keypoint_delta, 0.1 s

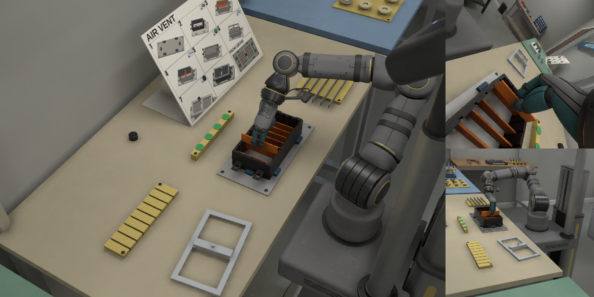R 82 983 988, -14 99 -3, -49 -9 -87, 0, tips 12 34 105, 20 45 106, 5 45 105. Base. Camera 1922, -1 71 70, 100 2 0

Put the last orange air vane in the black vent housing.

R500502500501500499501500499t501506498i499497499m500497499
